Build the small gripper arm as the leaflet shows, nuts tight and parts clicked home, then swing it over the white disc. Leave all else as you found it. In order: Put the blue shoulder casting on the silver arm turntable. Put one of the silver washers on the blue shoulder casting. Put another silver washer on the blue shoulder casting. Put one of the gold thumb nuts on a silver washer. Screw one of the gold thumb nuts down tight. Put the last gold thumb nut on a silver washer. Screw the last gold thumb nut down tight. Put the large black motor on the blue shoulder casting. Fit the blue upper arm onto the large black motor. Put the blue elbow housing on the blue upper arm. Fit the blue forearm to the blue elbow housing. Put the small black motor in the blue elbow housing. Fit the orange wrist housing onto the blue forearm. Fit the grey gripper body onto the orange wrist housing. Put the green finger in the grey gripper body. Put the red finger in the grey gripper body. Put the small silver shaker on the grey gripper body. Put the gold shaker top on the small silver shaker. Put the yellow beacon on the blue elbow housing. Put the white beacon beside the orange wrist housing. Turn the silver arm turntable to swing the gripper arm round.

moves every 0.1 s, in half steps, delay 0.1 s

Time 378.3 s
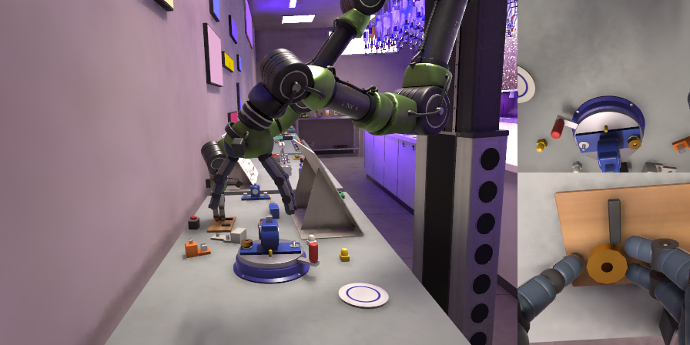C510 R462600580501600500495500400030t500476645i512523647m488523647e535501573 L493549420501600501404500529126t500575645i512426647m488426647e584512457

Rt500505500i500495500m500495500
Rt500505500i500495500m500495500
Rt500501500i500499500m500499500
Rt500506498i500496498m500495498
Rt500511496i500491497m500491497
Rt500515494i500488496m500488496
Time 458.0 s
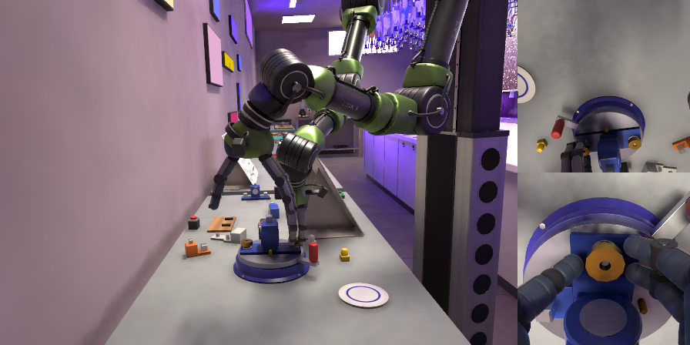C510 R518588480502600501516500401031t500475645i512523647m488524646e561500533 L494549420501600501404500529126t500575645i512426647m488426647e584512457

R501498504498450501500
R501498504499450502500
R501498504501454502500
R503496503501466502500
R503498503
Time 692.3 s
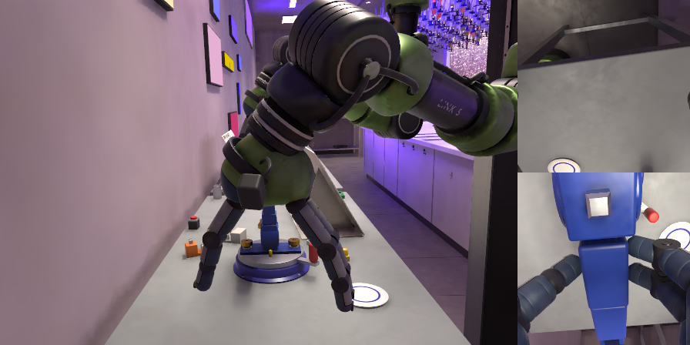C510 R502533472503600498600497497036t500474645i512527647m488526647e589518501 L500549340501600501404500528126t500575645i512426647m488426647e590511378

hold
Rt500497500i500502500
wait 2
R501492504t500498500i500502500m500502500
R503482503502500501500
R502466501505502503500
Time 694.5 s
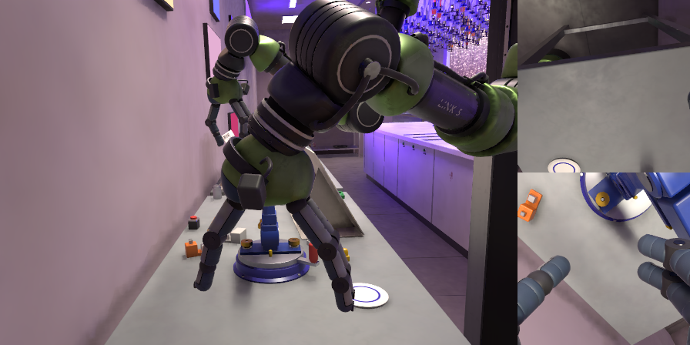C510 R481525480509600503578494438051t500465645i512533647m488533647e561512493 L500549340501600501404500528126t500575645i512426647m488426647e590511378

R489540562501544510500
R492542565499544511500
R497544566500544513500
R497548566500544513500
R501552565499544511500
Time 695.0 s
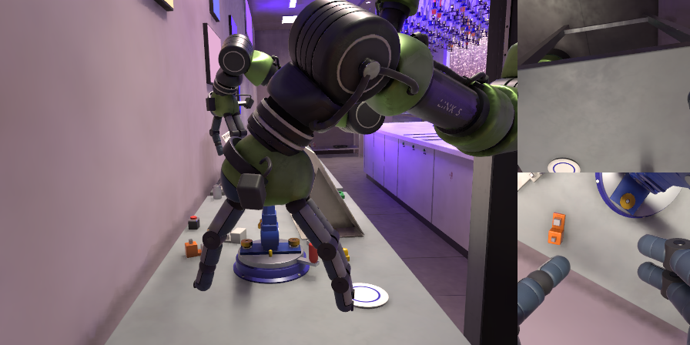C510 R478534493503600500555499417051t500465645i512533647m488533647e565514497 L500549340501600501404500528126t500575645i512426647m488426647e590511378

R500554563497544511500
R498552563497542511500
R496550564497542511500
R487548562499544511500
R480544558499544511500
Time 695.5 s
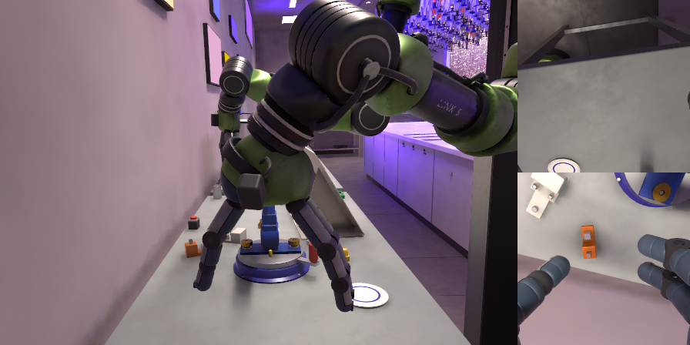C510 R478544504496600499530500405051t500465645i512533647m488533647e568515499 L500549340501600501404500528126t500575645i512426647m488426647e590511378

R476540551498542509500
R474536545500538506500
R477528536499532504500
R481520529501526504500
R489510518501516502500
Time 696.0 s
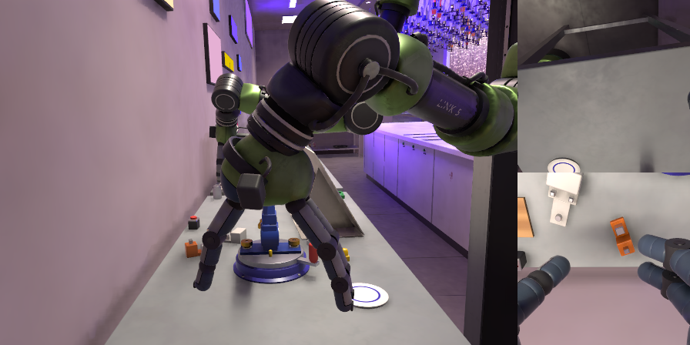C510 R473552514490600500502500400051t500465645i512533647m488533647e564514501 L499549340501600500404500528126t500575645i512426647m488426647e590511378

hold
hold
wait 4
R500498500
hold
hold
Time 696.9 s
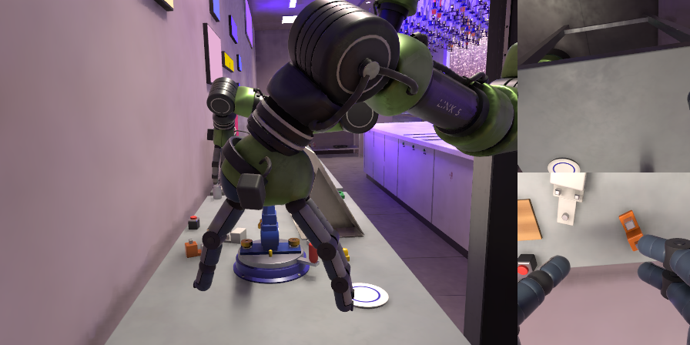C510 R471554517490599501495500400051t500465645i512533647m488533647e562513502 L500549340501600500404500528126t500575645i512426647m488426647e590511378

R502498499
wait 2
B501497500
B503488500
B506475500
B510462500
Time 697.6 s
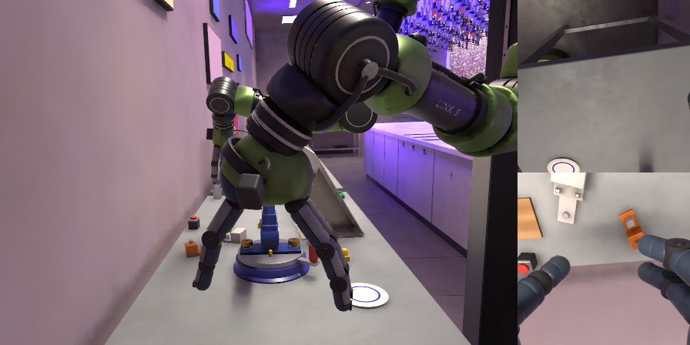C510 R470553517489599501495501400051t500465645i512533647m488533647e561513503 L499549341500600501404500528126t500575645i512426647m488426647e589511380

B513452500
B514444500
B515441500
B515441500
B514445500
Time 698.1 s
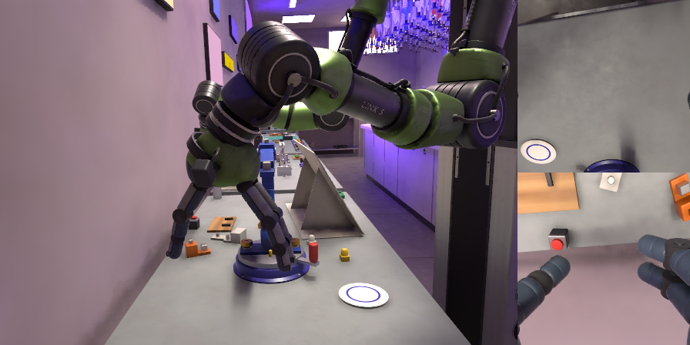C510 R455554545490599501495500400051t500465645i512533647m488533647e545513533 L484549369501600500404501528126t500575645i512426647m488426647e573511409

B513452500
B511461500
B507472500
B503485500
hold
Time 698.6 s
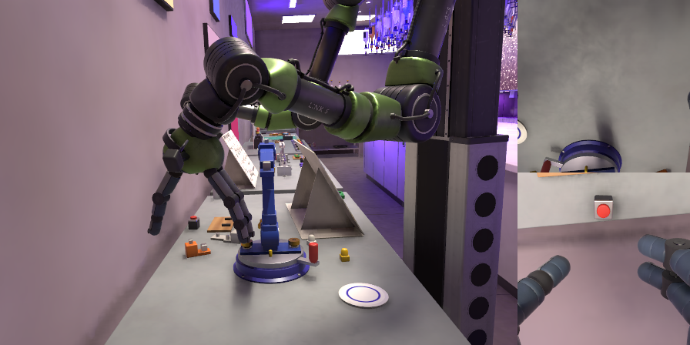C510 R445554564490599501495500400051t500465645i512533647m488533647e536513548 L474549388501600500404501528126t500575645i512426647m488426647e564511425

hold
hold
hold
hold
hold
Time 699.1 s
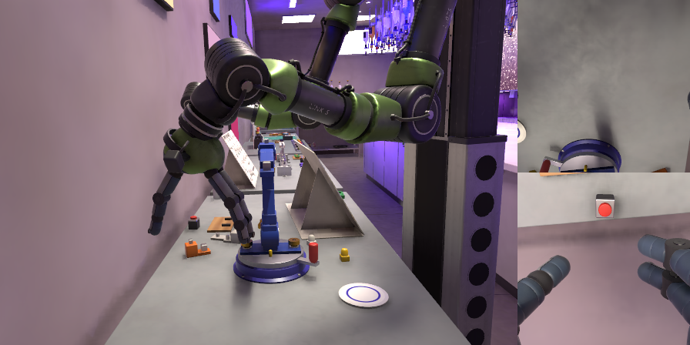C510 R445553563489599501495501400051t500465645i512533647m488533647e536513549 L474549387500600501404500528126t500575645i512426647m488426647e564511425

hold
hold
hold
hold
hold
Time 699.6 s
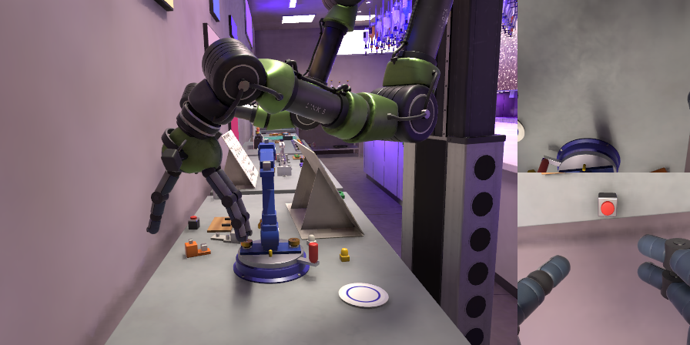C510 R445554564490599501495500400051t500465645i512533647m488533647e536513549 L473549388501600500404500528126t500575645i512426647m488426647e564511426

hold
R501502502
R502516501500502500500
R502534499500504500500
R503556495500508500500
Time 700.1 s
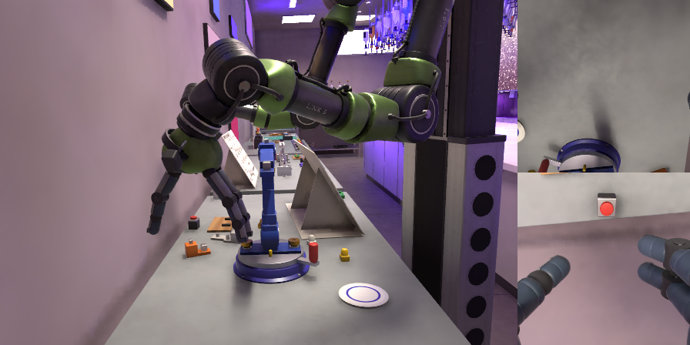C510 R445554564490599501495501400051t500465645i512533647m488533647e536513549 L473549388501600500404500528126t500575645i512426647m488426647e564511426

R500570494500510500500
R500578492498512501500
R498582492499510502500
R496584495499510502500
R495586497501508502500
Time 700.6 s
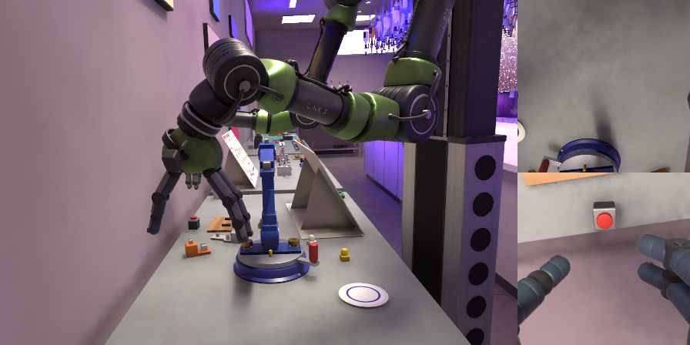C510 R444570563490599501488500401051t500465645i512533647m488533647e535513549 L474549388501600501404500528126t500575645i512426647m488426647e564511426

R496582499500506500500
R496576501
R494564502
R494550502
R496530501
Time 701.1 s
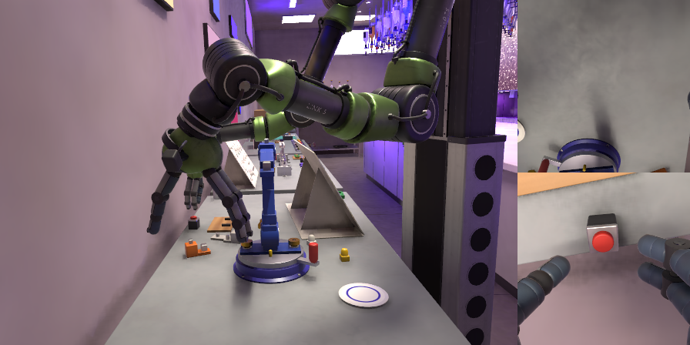C510 R443585562490599502484500401051t500465645i512533647m488533647e531511549 L474549388501600500404500528126t500575645i512426647m488426647e564511426

hold
hold
hold
hold
R502502501
R501506502
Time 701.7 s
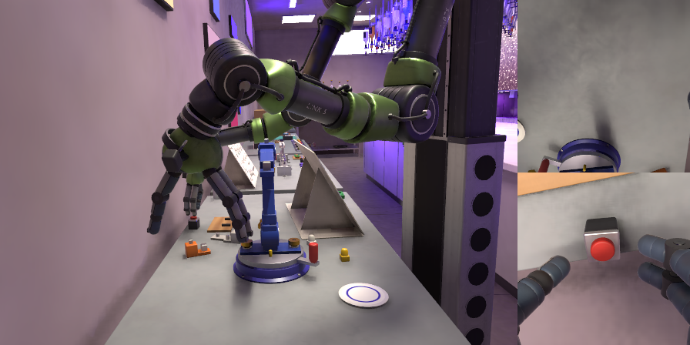C510 R442589563490599502484500401051t500465645i512533647m488533647e529510549 L474549388501600500404500528126t500575645i512426647m488426647e564511426

R499508502
R499512502
R501512502501502502500
R501514502
R502514501
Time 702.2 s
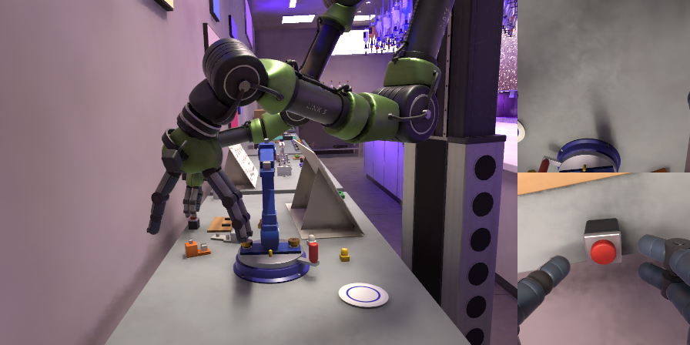C510 R442591563489599502484500401051t500465645i512533647m488533647e528510549 L473549388501600500404500528126t500575645i512426647m488426647e564511426

R501516502
R501516502
R501514502
R501514502
R501514502
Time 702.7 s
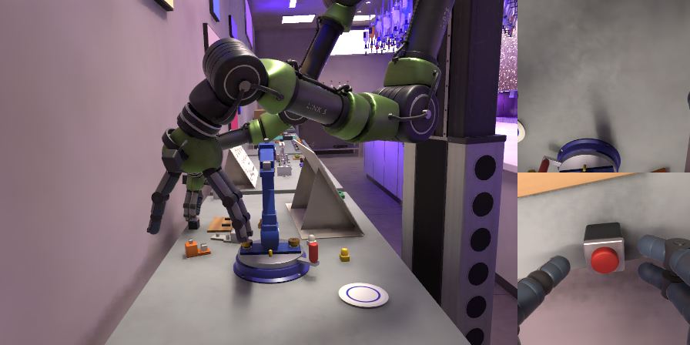C510 R441594563489599502483500401051t500465645i512533647m488533647e526509549 L474549388501600500404500528126t500575645i512426647m488426647e564511426

R501514502
R501512502
R498512501
R498512501
R500512500
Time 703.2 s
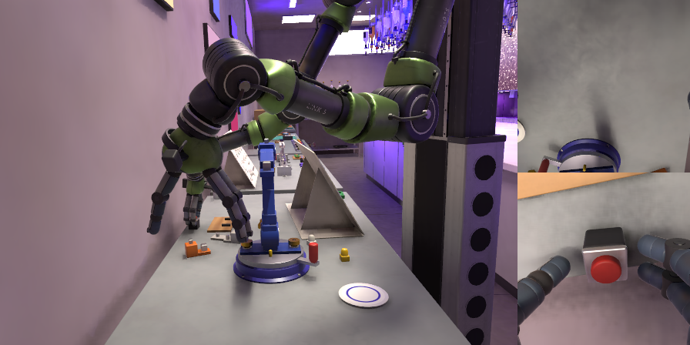C510 R441598563489599502483500401051t500465645i512533647m488533647e524508549 L474549388501600500404500528126t500575645i512426647m488426647e564511426

R502514499
R502510499
hold
hold
hold
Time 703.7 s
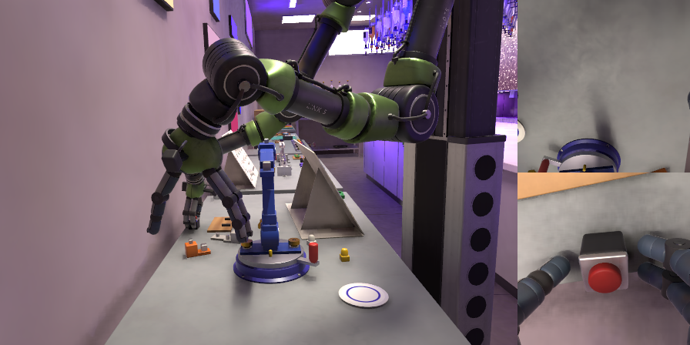C510 R440600563489599502483500401051t500465645i512533647m488533647e522507548 L474549388501600500404500528126t500575645i512426647m488426647e564511426

R504498499t500502500i500498500m500498500
Rt500505500i500495500m500495500
hold
Rt500505500i500495500m500495500
Rt500505500i500495500m500495500
Rt500505500i500495500m500495500
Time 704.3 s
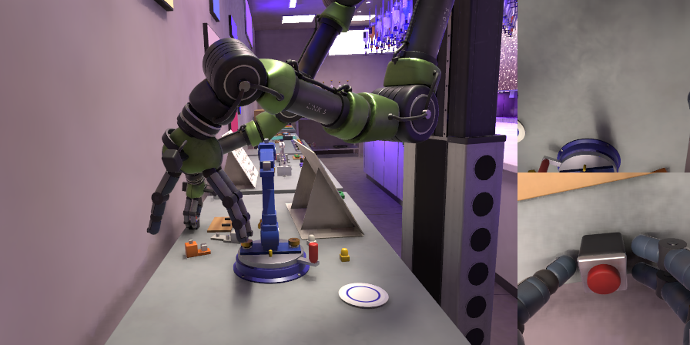C510 R441600563489599502483500401041t500471645i512528647m488528647e523507548 L474549388501600500404500528126t500575645i512426647m488426647e564511426

Rt500505500i500495500m500495500
Rt500505500i500495500m500495500
Rt500504500i500495500m500495500
Rt500499500i500495500m500495500
Rt500509497i500493498m500493498
Rt500521492i500485495m500485495
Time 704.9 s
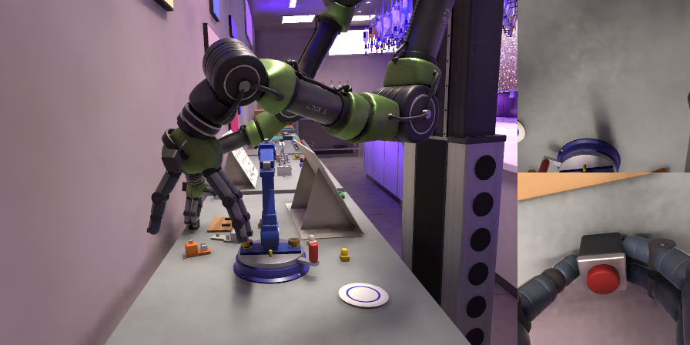C510 R441600563489599502483500401029t500475645i512521647m488521647e523507548 L474549388501600500404500528126t500575645i512426647m488426647e564511426

Rt500530486i500480491m500480491
Rt500528487m500480492
R506484498i500478491m500478491
R509462495
R518436482498494501500t500526489
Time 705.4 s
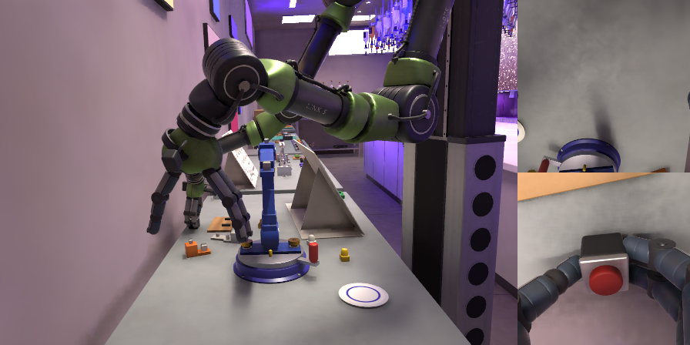C510 R441598563489599502483500401026t500479644i512522646m488521646e524508548 L473549388501600500404500528126t500575645i512426647m488426647e564511426

R528414462498482499500
R537404443497470497500
R542404431496462495500
R540412425498458492500
R534422425501456489500
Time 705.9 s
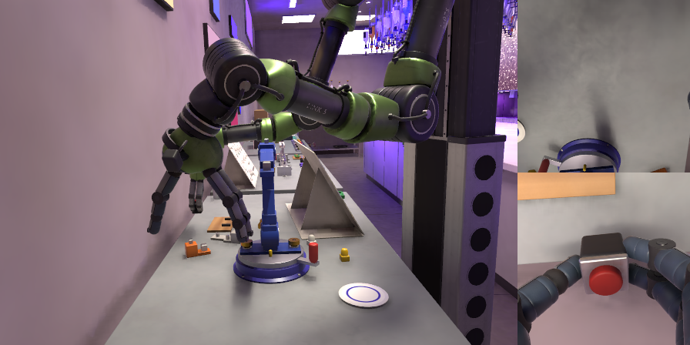C510 R447580552491600498503499400026t500479644i512522646m488521646e539514547 L474549388501600501404500528126t500575645i512426647m488426647e564511426

R526430427502456487500
R522436433504456484500
R518440434505456482500
R516444437504456480500
R514446435504456480500
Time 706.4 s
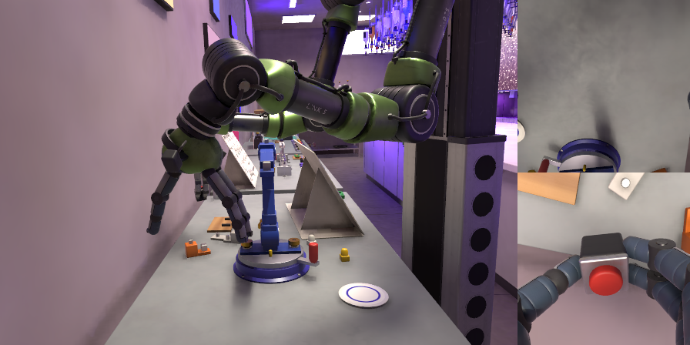C510 R452569539501600500530499405026t500479644i512522646m488521646e542515544 L473549388501600500404500528126t500575645i512426647m488426647e564511426

R514448435505456482500
R516448435506456484500
R520448433504456484500
R526448434502456487500
R532448432498456488500
